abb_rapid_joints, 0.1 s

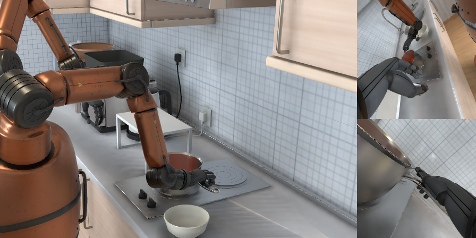R joints -18 92 -40 95 -5 -67 29, 580 -119 55, 46 17 -87, 87 10 48, 0, tips 55 80 67, 20 68 88, 4 70 93, -11 66 89. L joints 50 26 22 136 -136 -14 44, 334 220 227, 0 0 -100, -51 86 0, 24, tips 13 -21 104, 20 -58 105, 5 -57 105, -8 -34 55. Torso joints 343. Camera -174 -1294 776, 47 82 -32, 87 -49 1
T_ROB_R: MoveAbsJ [-18.4,92.1,-39.5,94.8,-5.3,-66.5,28.8], vmax, fine, tool0;
T_ROB_R: g_MoveTo 0.0;
T_ROB_R: Set_thumb [54.6,80.1,67.5];
T_ROB_R: Set_index [19.7,67.8,87.7];
T_ROB_R: Set_middle [4.0,70.4,93.1];
T_ROB_R: Set_ring [-11.2,65.8,89.2];
T_ROB_L: MoveAbsJ [49.6,26.0,22.4,135.7,-135.7,-14.4,44.3], vmax, fine, tool0;
T_ROB_L: g_MoveTo 24.2;
T_ROB_L: Set_thumb [13.0,-20.8,104.3];
T_ROB_L: Set_index [20.1,-58.0,105.3];
T_ROB_L: Set_middle [5.4,-57.3,105.4];
T_ROB_L: Set_ring [-8.4,-34.1,55.0];
Set_torso [342.6];

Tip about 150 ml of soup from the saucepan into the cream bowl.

T_ROB_R: MoveAbsJ [-18.0,92.7,-39.4,94.0,-5.1,-66.4,28.6], vmax, fine, tool0;
T_ROB_R: Set_thumb [54.5,80.1,67.4];
T_ROB_R: Set_index [19.8,68.3,88.4];
T_ROB_R: Set_middle [4.0,70.3,93.1];
T_ROB_R: Set_ring [-11.4,65.8,89.4];
T_ROB_L: MoveAbsJ [49.6,26.0,22.4,135.7,-135.7,-14.4,44.4], vmax, fine, tool0;
T_ROB_L: g_MoveTo 24.1;
T_ROB_L: Set_thumb [13.0,-20.5,104.5];
T_ROB_L: Set_index [20.1,-58.6,105.3];
T_ROB_L: Set_middle [5.4,-57.2,105.4];
T_ROB_L: Set_ring [-8.4,-33.8,54.2];
